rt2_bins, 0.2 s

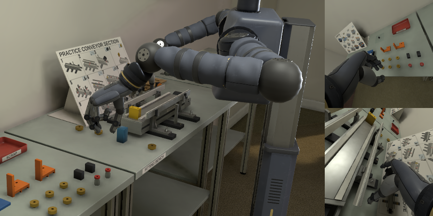R 413 -357 57, 0 0 -100, 51 86 0, 72, tips 15 -12 123, 15 105 124, 6 43 74, -10 40 66, -22 39 59. L 392 431 222, 0 0 -100, -100 -9 0, 21, tips 15 -28 125, 24 -65 125, 6 -64 125, -10 -40 66, -21 -39 60. Base. Camera 135 1534 684, 10 -94 -33, -99 -13 7

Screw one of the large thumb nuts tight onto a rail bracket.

0 140 146 133 128 128 125 109 128 136 129 128 117 129 128 128 128 128 128 128 128 128 128 128 128 128 128 128 128 199 128 128 128 128 128 128 128 128 128 128 128 128 128 128 128 128 128 128
